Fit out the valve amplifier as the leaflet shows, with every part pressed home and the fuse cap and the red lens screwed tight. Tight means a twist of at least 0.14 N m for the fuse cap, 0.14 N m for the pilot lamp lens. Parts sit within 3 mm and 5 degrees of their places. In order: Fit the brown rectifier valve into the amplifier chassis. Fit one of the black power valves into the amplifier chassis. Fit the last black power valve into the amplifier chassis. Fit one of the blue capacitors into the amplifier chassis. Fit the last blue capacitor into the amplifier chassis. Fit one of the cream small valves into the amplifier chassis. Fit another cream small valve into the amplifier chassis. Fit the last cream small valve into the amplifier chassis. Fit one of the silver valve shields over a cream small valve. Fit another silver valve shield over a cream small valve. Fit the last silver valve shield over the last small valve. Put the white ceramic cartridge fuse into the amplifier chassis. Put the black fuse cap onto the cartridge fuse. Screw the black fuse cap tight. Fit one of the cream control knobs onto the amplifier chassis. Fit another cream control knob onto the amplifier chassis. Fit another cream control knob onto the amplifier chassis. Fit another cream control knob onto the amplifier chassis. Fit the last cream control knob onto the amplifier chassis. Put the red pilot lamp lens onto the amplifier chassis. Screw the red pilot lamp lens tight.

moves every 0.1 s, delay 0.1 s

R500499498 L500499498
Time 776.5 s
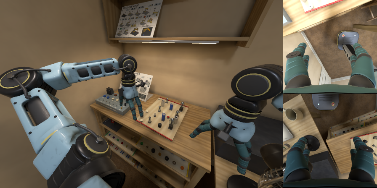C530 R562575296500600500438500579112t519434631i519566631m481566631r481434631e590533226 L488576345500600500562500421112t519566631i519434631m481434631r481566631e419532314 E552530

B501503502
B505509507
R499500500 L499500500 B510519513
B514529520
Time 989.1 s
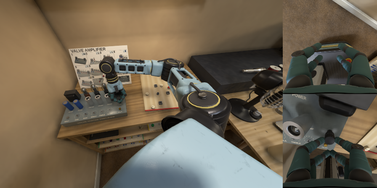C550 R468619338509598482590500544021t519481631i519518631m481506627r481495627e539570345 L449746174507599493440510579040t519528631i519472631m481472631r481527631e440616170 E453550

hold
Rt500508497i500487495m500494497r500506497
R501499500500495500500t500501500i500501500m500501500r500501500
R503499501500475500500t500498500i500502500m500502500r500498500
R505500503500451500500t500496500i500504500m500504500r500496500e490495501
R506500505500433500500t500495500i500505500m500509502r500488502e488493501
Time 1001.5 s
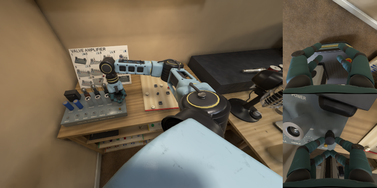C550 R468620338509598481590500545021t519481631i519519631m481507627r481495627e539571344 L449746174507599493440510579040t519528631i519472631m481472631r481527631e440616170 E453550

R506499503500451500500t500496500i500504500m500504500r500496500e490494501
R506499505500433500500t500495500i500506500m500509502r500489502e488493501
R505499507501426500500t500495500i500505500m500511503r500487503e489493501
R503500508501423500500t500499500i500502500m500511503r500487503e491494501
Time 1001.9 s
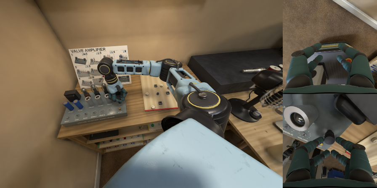C550 R470620340518598489554500584031t519476631i519523631m481512628r481489628e536570345 L449747174507599493440510579040t519528631i519472631m481472631r481527631e440616171 E453550

R502499508500423500500m500509502r500491502e496492502
R500499508500422499500r500494502e500492502
R498499508500423499500m500504501r500496501e504492502
R496499507500422500500e508492502
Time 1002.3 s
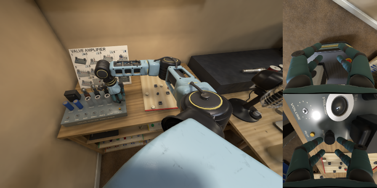C550 R470620343520598507469500595033t519476631i519525631m481522630r481478631e536567345 L449746174507599493440510579040t519528631i519472631m481472631r481527631e440616170 E453550

R495500505500427500500
R497499503500447500500
R498499501501471500500
hold
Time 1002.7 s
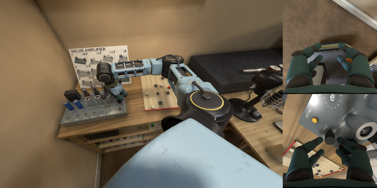C550 R468620345510598519413500549032t519476631i519525631m481524631r481476631e539565346 L449746174507600493440510579040t519528631i519472631m481472631r481527631e440616170 E453550

R500500500500497500500
hold
hold
hold
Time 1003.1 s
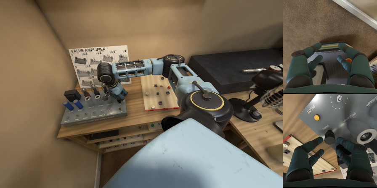C550 R468620346509598519410500544032t519476631i519525631m481524631r481476631e539565346 L449746174507599493440510579040t519528631i519472631m481472631r481527631e440616170 E453550

R501499499500501500500t500505500i500495500m500496500r500505500
R501500499
Rt500505500i500495500m500496500
Rt500505500i500495500m500496500r500505500
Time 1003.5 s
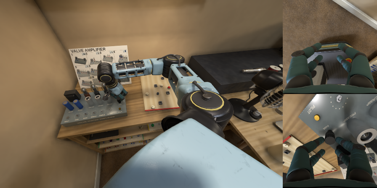C550 R468620345509598519410500544025t519480631i519521631m481520631r481480631e539565346 L449746174507599493440510579040t519528631i519472631m481472631r481527631e440616170 E453550

R501499499500501500500t500499500i500499500m500496500r500504500
R501499499500505500500t500499500m500496500r500504500
R503500498500525500500t500506498i500490497m500493498r500507498
R505500496500548500500t500513496i500481493m500485494r500515494
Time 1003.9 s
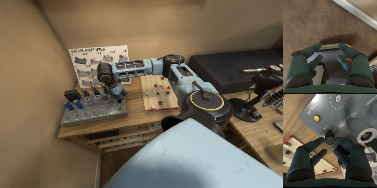C550 R468620345510598518414500551024t519480631i519520631m481516631r481485631e538565346 L449746174507599493440510579040t519528631i519472631m481472631r481527631e440616170 E453550

R506500494500567500500t500518493i500474489m500479490r500521490e489506498
R505499492500575500500i500475489m500483492e490506498
R504499491500577500500t500518493i500474488m500488494e493507498
R502499491500577500500e498508498
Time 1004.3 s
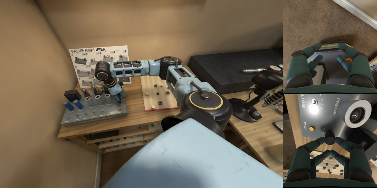C550 R470620343520598505476500597021t519482631i519519631m481506627r481495627e535568345 L449747174507599493440510579040t519528631i519472631m481472631r481527631e440616171 E453550

R500499491500577500500e502506499
R499499491500577500500e506505499
R497499492500578500500e509505499
R496499493500574500500e512505499
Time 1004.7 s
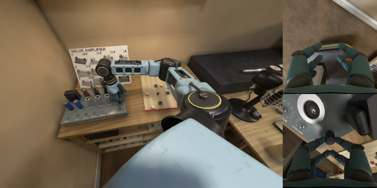C550 R469620339517598487560500580021t519482631i519519631m481506627r481495627e537570345 L449747174507599493440510579040t519528631i519472631m481472631r481527631e440616171 E453550

R497499496500553500500
R499499498500529500500
hold
hold
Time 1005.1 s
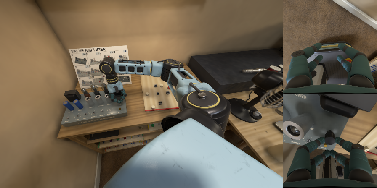C550 R468620338510598481590500545021t519482631i519519631m481506627r481495627e539571344 L449747174507599493440510579040t519528631i519472631m481472631r481527631e440616171 E453550

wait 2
Rt500509497i500486495m500494497r500506497
R502499500500495500500t500501500i500501500m500499500r500499500
R504499501501474500500t500498500i500502500m500502500r500498500
R506499503501451500500t500496500i500504500m500504500r500496500
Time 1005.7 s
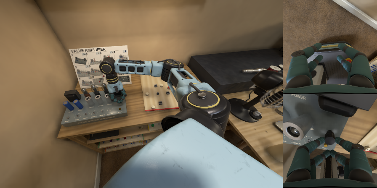C550 R468620338510598481588500547023t519480631i519520631m481507627r481493627e539571344 L449747174507599493440510579040t519528631i519472631m481472631r481527631e440616171 E453550

R506500505501433500500t500495500i500506500m500510502r500490502
R506500507500425500500t500495500i500505500m500512503r500487503
R503500507500423499500t500497500i500502500m500512503r500488503e493491502
R502499508500422499500t499500500m500509502r500491502
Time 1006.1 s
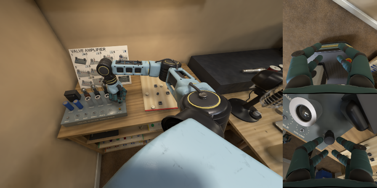C550 R470620341519598493535500594034t519475631i519525631m481516629r481484629e536570345 L449747174507599493440510579040t519528631i519472631m481472631r481527631e440616171 E453550

R500499508500423500500t500501500i500499500
R498499508500423500500m500504501r500496501
R496499507500423500500
R495499506501426500500
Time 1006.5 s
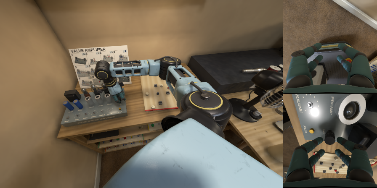C550 R470620344518598511449500586033t519475631i519525631m481523631r481477631e537567345 L449746174507599493440510579040t519528631i519472631m481472631r481527631e440616170 E453550

R496499503501447499500
R498499501500471500500
R500499500500489500500
Re502495501
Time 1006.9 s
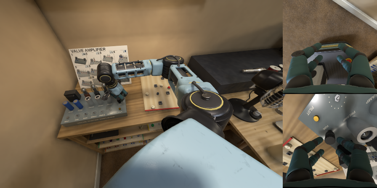C550 R468620345509598519411499545033t519476631i519524631m481524631r481476631e539566346 L449746174507599493440510579040t519528631i519472631m481472631r481527631e440616170 E453550

hold
hold
hold
hold
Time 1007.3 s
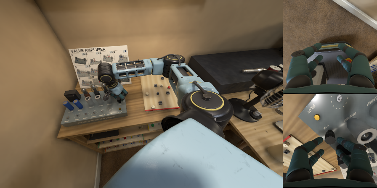C550 R468620346509598519410499544033t519476631i519524631m481524631r481476631e539565346 L449746174507599493440510579040t519528631i519472631m481472631r481527631e440616170 E453550

R500500499t500505500i500495500m500495500r500505500
R500500499500501500500
Rt500505500i500495500
Rt500505500i500495500m500495500r500505500
Rt500501500i500499500m500495500r500505500
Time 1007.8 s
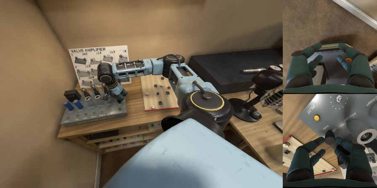C550 R468620345509598519410499544025t519480631i519521631m481519631r481481631e539565346 L449746174507599493440510579040t519528631i519472631m481472631r481527631e440616170 E453550

R502500499500505500500t500506498i500490497m500492498r500508498
R503500498500525500500t500512495i500481492m500485493r500515493
R505500496500549500500t500517493i500474489m500480490r500520490
R506500494500567500500t500515494i500475489
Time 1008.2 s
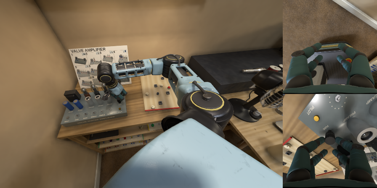C550 R468620345512598518418500557021t519482631i519519631m481509628r481491628e537566346 L449746174507599493440510579040t519528631i519472631m481472631r481527631e440616170 E453550

R505499492500574500500t500517494i500474489m500489495
R504499491500577500500r500511495e494507498
R502499491500577500500e498504499
R501499491500577500500
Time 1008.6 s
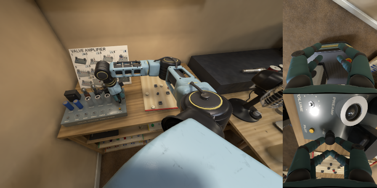C550 R470620342521598503487500599021t519482631i519519631m481506626r481494626e535569345 L449746174507599493440510579040t519528631i519472631m481472631r481527631e440616170 E453550

R499499491500577500500
R497499492500578500500
R496500493500574500500
R497499495500553500500
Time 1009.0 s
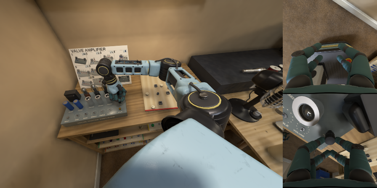C550 R469620339515598486568500573021t519482631i519519631m481506627r481495627e538571344 L449746174507599493440510579040t519528631i519472631m481472631r481527631e440616170 E453550

R499499497500529500500
hold
hold
hold
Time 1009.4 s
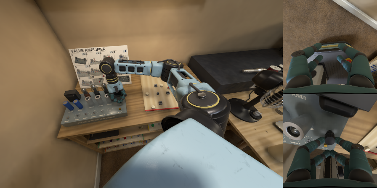C550 R468620338510598481590500544021t519482631i519519631m481506627r481495627e539571344 L449746174507599493440510579040t519528631i519472631m481472631r481527631e440616170 E453550

hold
Rt500509497i500487495m500494497r500505497
R502499499500495500500t500501500i500501500m500499500r500499500
R504499501500474500500t500498500i500502500m500502500r500498500
R506500503500451500500t500496500i500504500m500504500r500496500e490495501
